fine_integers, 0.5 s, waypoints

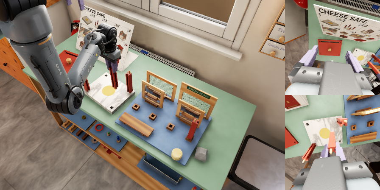R 373 -169 232, -1 0 -100, -6 -100 0, 23. L 587 259 341, 0 0 -100, 0 -100 0, 94. Base. Camera -177 -714 978, 52 34 -79, 55 -84 0
37269,-16883,23241,31378,-886,-85,2326,58697,25857,34073,-31410,2,-1,9400,0,0,0

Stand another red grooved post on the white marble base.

43723,-4828,22025,31446,-1461,-33,0,58708,25862,34082,-31417,11,-1,9400,5,15,0
